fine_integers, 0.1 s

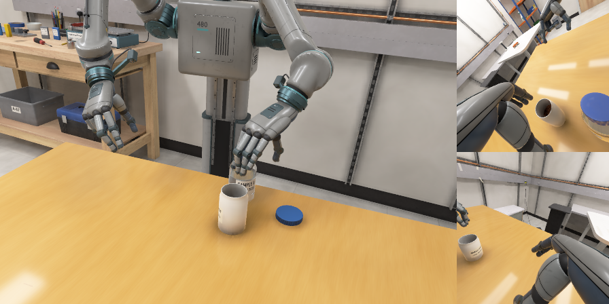R 601 -64 175, -6 47 -88, 99 13 0, 85, tips 15 -3 122, 24 97 121, 6 98 123, -9 31 79, -18 32 70. L 594 246 165, 2 1 -100, -71 70 -1, 90, tips 15 5 122, 22 -100 120, 4 -100 123, -13 -101 120, -28 -98 100. Camera 1238 330 507, -87 -20 -45, -25 97 6
60086,-6443,17544,-18086,-20534,-4555,8528,1490,-251,12196,2393,9725,12110,637,9830,12311,-878,3120,7858,-1807,3236,7026,59444,24562,16515,-12042,28817,-24,8975,1524,484,12195,2158,-9983,12026,375,-9999,12292,-1286,-10090,11950,-2801,-9822,10005

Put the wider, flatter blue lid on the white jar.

61526,-663,14785,-16511,-18503,-6864,8537,1491,-274,12194,2392,9729,12067,631,9785,12229,-872,3097,7773,-1798,3239,7024,56694,29304,19011,-15022,27490,3,9050,1526,508,12189,2158,-10019,12043,379,-10037,12294,-1290,-10107,11946,-2829,-9798,9977
